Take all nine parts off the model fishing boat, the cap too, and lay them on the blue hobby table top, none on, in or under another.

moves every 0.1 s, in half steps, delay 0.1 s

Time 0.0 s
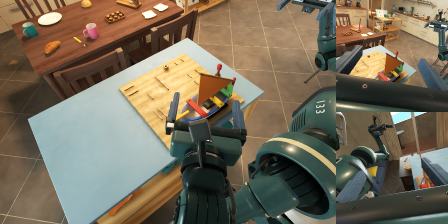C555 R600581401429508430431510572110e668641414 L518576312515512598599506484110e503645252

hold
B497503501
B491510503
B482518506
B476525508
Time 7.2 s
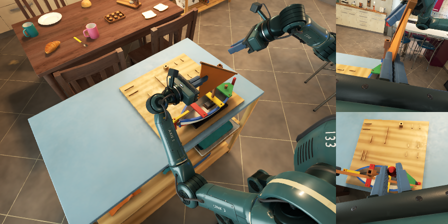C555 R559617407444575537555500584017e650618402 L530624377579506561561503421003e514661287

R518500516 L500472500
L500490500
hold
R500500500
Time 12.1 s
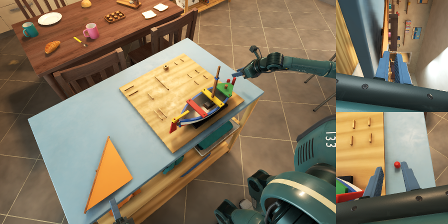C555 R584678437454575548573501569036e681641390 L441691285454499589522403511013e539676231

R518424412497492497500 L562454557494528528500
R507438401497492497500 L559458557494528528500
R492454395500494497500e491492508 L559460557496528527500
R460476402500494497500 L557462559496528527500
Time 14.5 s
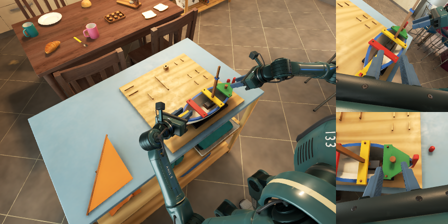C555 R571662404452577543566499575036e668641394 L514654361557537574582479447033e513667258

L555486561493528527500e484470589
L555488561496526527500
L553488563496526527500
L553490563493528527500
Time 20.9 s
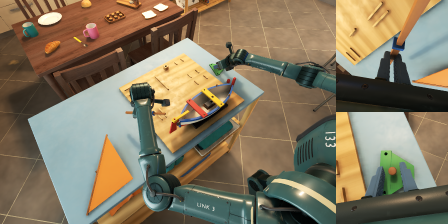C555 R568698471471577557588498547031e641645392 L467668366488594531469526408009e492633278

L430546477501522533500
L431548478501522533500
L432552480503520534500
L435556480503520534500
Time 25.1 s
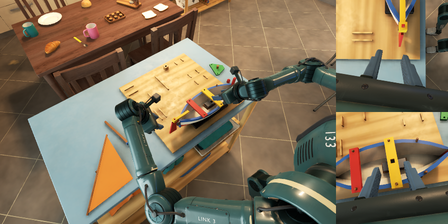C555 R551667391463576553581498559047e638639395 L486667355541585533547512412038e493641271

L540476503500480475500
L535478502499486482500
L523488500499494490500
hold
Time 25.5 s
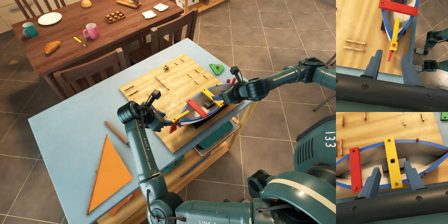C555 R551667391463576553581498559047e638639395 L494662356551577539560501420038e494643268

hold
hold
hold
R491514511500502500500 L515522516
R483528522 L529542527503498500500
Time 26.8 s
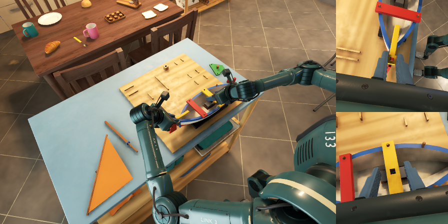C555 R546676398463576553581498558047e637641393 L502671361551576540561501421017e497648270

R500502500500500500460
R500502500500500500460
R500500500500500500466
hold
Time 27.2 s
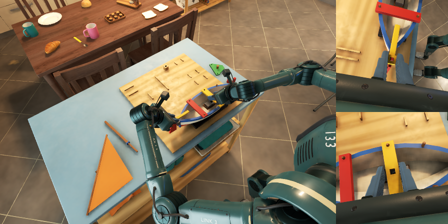C555 R546676398463576553581498558026e637641393 L501671361551576540561501421016e497648270

hold
R499500501
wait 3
R500500500
R500496500 L500496500
R500486500 L500488500
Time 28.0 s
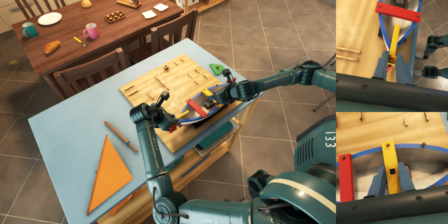C555 R546676398463576553581498558025e637641393 L501670361551576540561501421016e497648270

R500474500 L500478500
R500462500 L501468499
R500456500 L500464497
R499458499 L499464499
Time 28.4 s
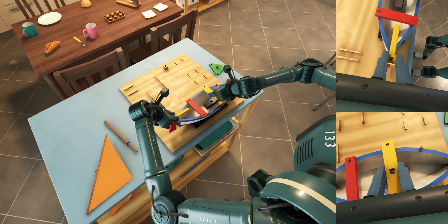C555 R546670398463576553581498558025e637639394 L502665361551576540561501421016e496646271

R499470499 L500474500
hold
R500496500
hold
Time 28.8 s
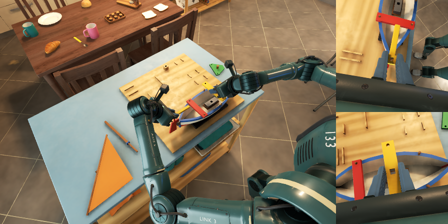C555 R546665397463576553581498558025e636637395 L502661361551576540561501421016e495644271

hold
R517478520 L479494493500488500500
R536456540 L456488484501476499500e496502473
R555448558 L445494478501468499500
R564458568501500499500 L445508478500464500500
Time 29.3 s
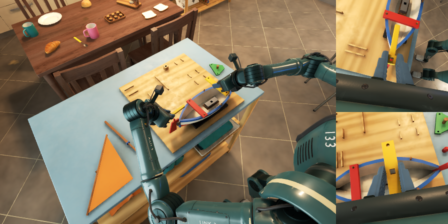C555 R551659403463576553581498559025e640634397 L496659359547575546569501428016e495644268

R570474577 L445520478500462500500
R571492578 L446530480501460499500
R573512577 L451538481501460499500
R571530576 L455542485503462500500
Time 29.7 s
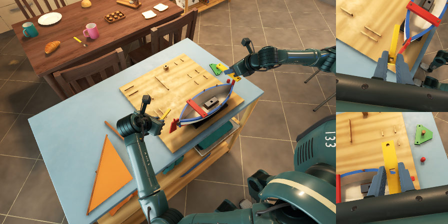C555 R566654418464576553581498559025e656630400 L484664354533575558587500450016e495646258

R567544571500502500500 L461548485503462500500
R562558566e569498485 L462550487501462499500
R556570560 L465554487500460500500
R553576557 L466554488500460500500
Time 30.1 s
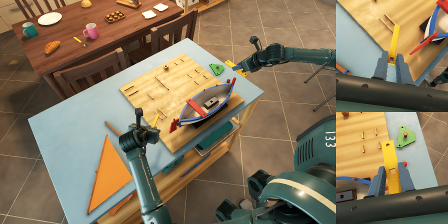C555 R580664433464576553581498558025e673630397 L476674351516574565597500475016e497649249

R549582550 L470558490500462500500
R545586546 L473558490501462499500e523526480
R538592539 L479560493503462500500e526530486
R534592534 L483558494503462500500e527530490
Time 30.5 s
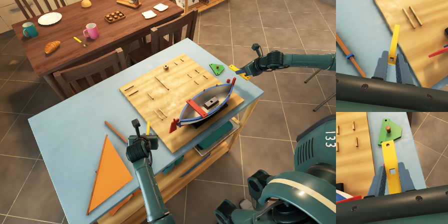C555 R590682443464577553581498558025e681632394 L470686349498573568600499503016e501653244

R522578523 L487554496500472500500
R511560511 L492548497500482500500
R503542503 L496538499
R501528501500500500516 L499528499500496500516
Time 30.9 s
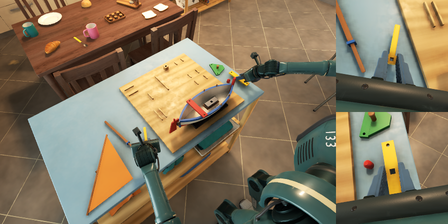C555 R594698448464577554581497558025e682636392 L467697348486573567598499521016e506658243

R500512500 L500514500
hold
hold
R500500500
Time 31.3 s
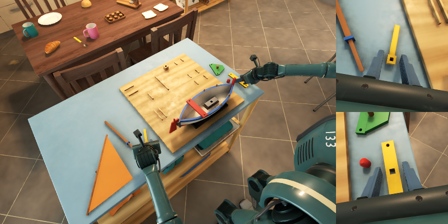C555 R594700448464576554581497558041e681638391 L467700348485573567597499522032e507660243

hold
L500500500
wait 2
R504480493 L501482493
R509458480 L506460489
R515440452496500499500 L524438482500494500500
R516436422493500496540 L548432481499488499514
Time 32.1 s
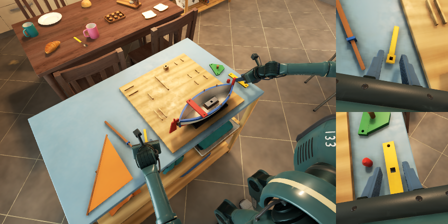C555 R595696446464576554581497558041e684636391 L468696347485573567597499522032e506658242

R511434408493500496540e530466499 L572436485497484500500
R502434405492500494540 L584444494497484500500
R491432408492500494540 L592454505499484499500
R477426414493500493540 L595460514499482499500
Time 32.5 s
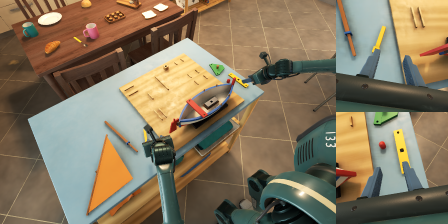C555 R597682428466580550581498558041e690630391 L481683344479574564595500532046e507657237

R458422429493500493540 L597464522499482499500
R443424447492500494535 L594466531499484499500
R438436471 L593470540499484499500
R448454490497500497500 L590472549499484499500e525526602
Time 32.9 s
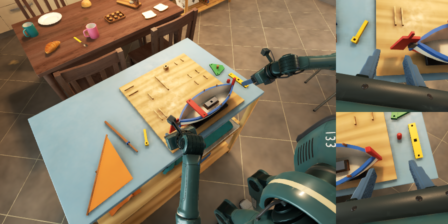C555 R589667413469584546581498558070e680629395 L501675348472575560590499543046e511665247

R469476500 L586474559499484499500e492490609
L579476566499484499500e464456614
L569478570497484500500e466444620
L562480574499484499500e490450619
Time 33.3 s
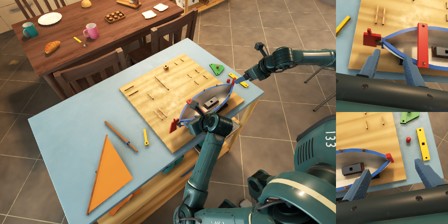C555 R582660412471585544581498558087e671629398 L519670360466575556584499554046e510664269

L547484568500488500500e503458598
L531488551500494500500e505466568
L514494528e503480534
Le500492511
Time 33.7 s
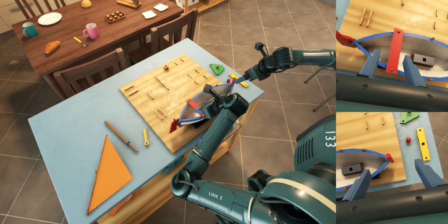C555 R582660412470585544581498558087e671629398 L529666373460576552579500561046e510654290

L501500501
hold
hold
hold
L494520508499500499500e493494496
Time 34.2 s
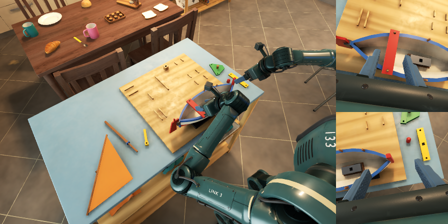C555 R582660412470585544581498558087e671629398 L530666375461576552579499561046e510653291

L489540517499502499500e485486493
L483546522e482482496
L483540522e483480500
L486530520e487482501
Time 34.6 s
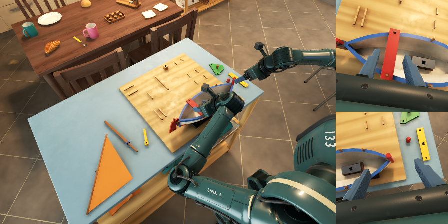C555 R582660412470585544581498558087e671629398 L528672378462576552580499560046e507651291

L491520514e493488501
L496510507e496494501
hold
hold
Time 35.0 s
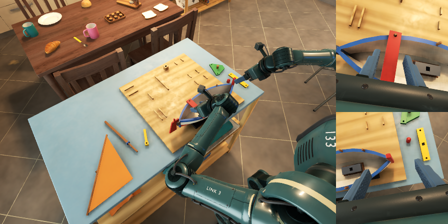C555 R582660412470585545581498558087e671629398 L526677381462576552580499560046e506648291

L500500500500500500460
L500500500500500500460
L500500500500500500460e493490501
L500500500500500500465e493488501
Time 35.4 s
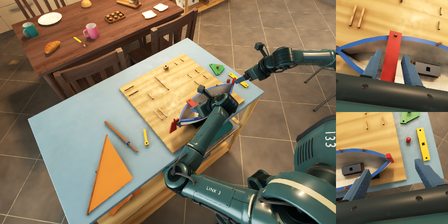C555 R582660412470585544581498558087e671629398 L526677381462576552580499560035e506648291

hold
hold
hold
hold
L500492500
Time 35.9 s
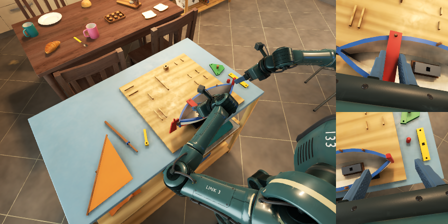C555 R582660412470585544581498558087e671629398 L526677381462576552580499560025e505647291

L500482500e489480506
L500466500e483464511
L500458500e486466511
L500456500
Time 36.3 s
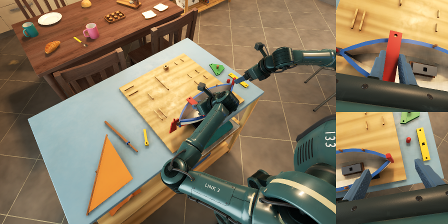C555 R582660412470585544581498558087e671629398 L526672381462576552580499560025e503643293

L500462500
L499476501
L500492500
hold
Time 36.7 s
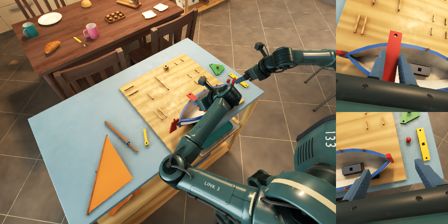C555 R582660412470585544581498558087e671629398 L526666381462577552580499560025e502639294

L500500500
L494498500
L465492498
L431484495500498500500
L402484492
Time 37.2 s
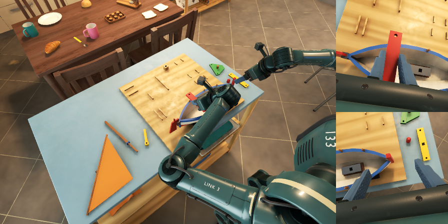C555 R582660412470585544581498558087e671629398 L523665381462576552580499560025e501639293

L391488492499498499500
L387496493500496500500
L386504492
L387512490500496500500
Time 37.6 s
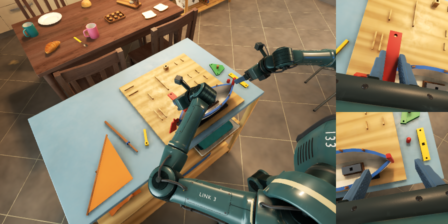C555 R582660412470585544581498558087e671629398 L501662379461577551578499562025e494635284

L388520492
L391528492500498500500
L391536492500498500500
L395542493500496500500
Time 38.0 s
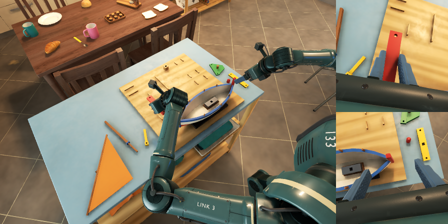C555 R582660412470585544581498558087e671629398 L478666378460577550577499564025e491633276

L401550493
L407560493501496501500
L412570494
L425582495500498500500
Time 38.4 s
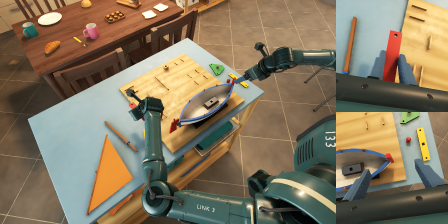C555 R582660412470585545581498558087e671629398 L456677376459577549576498566025e492635275

L441588497500498500500
L463582500
L483568500
L496546501
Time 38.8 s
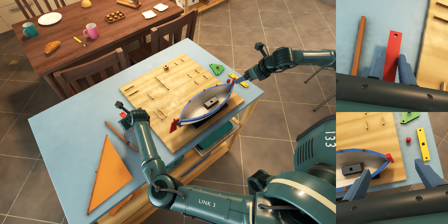C555 R582660412470585545581498558087e671629398 L443694375458577549574498567025e495639280

L500528500500498500516
L503516500
hold
hold
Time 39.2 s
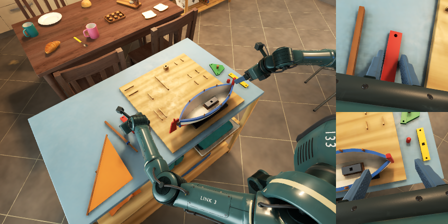C555 R582660412470585544581498558087e671629398 L442701375458577548574498567037e497642283

hold
hold
R472502477 L504478496
R440504453 L516456490
R416506437501500501500e400518506 L538436482503502503500
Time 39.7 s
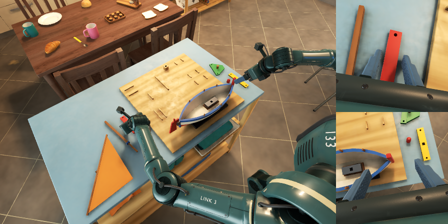C555 R580661411470585544581498558087e669630398 L443700375458577548574498567041e497641282

R412512433 L562430472504504504487
R412520430503500503500 L581426468506504506500e475480426
R414530433 L588432467507504504500
R437542450 L594436467506504503500
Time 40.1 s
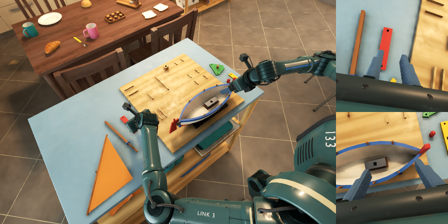C555 R562663397470584546581498558087e647634398 L454685370456574551575499566029e492638268

R462544470501500501500 L595438466506504503500
R485530487 L596438467506504506500
L598444468504504504500
L599448467506504503500
